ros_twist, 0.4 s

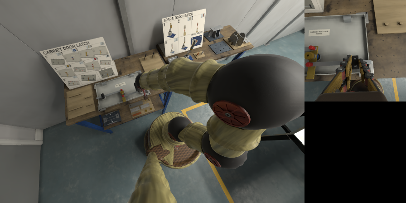R 429 64 73, 42 -4 -91, -9 -100 0, 19. Base. Camera 26 166 755, 36 -18 -92, -44 -90 0

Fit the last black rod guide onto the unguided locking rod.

twist: {linear: {x: 0.002, y: -0.001, z: -0.020}, angular: {x: 0.00, y: 0.00, z: 0.00}}
gripper: {position: 0.009}
cmd_vel: {linear: {x: 0.000, y: 0.000}, angular: {z: 0.000}}
